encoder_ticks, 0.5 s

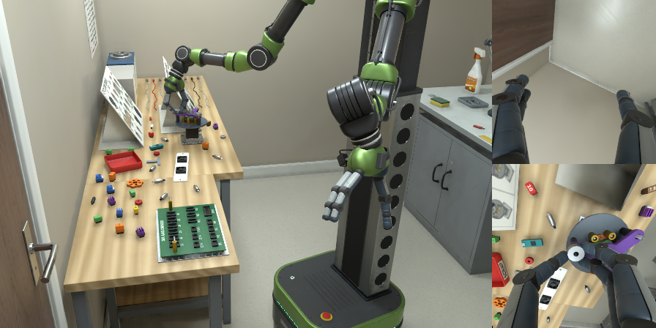R joints 47 24 67 31 -72 118, 496 -603 951, -7 -2 -100, -98 -17 7, 15, tips 0 -16 145, 12 20 147, -12 13 146. L joints 41 37 76 -30 -114 -46, 531 685 1139, 33 34 -88, -94 6 -33, 126, tips 0 75 145, 12 -74 147, -12 -74 147. Torso joints 797. Base. Camera 1101 1328 1654, -40 -81 -43, -90 44 1
2587,2322,2807,2404,1231,3389,15,0,-16,145,12,20,147,-12,13,146,2514,2463,2918,1707,753,1524,126,0,75,145,12,-74,147,-12,-74,147,797,0,0,2048

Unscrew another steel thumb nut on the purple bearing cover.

2596,2381,2714,2459,1070,3089,0,0,-8,142,12,9,143,-12,7,144,2514,2464,2916,1707,754,1525,126,0,75,145,12,-74,147,-12,-74,147,797,0,0,2048
